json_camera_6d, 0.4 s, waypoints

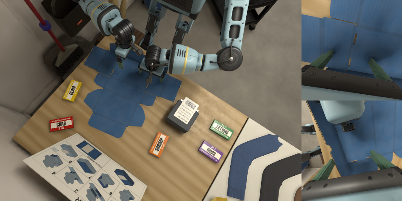R -122 -221 980, -6 30 95, -42 86 -30, 110. L 1 -131 1030, -5 29 96, -91 -40 7, 110. Base. Camera 1766, 4 -28 -96
{"right": {"position": [-0.122, -0.221, 0.980], "rotation": [0.908, 0.412, -0.077, -0.416, 0.859, -0.299], "gripper": 0.110}, "left": {"position": [0.001, -0.131, 1.030], "rotation": [-0.406, 0.870, -0.282, -0.913, -0.402, 0.075], "gripper": 0.110}, "base": [0.000, 0.000, 0.000]}

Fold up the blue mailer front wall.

{"right": {"position": [-0.132, -0.199, 0.971], "rotation": [0.909, 0.410, -0.077, -0.413, 0.857, -0.309], "gripper": 0.110}, "left": {"position": [0.002, -0.131, 1.039], "rotation": [-0.425, 0.863, -0.273, -0.904, -0.420, 0.081], "gripper": 0.110}, "base": [0.000, 0.000, 0.000]}
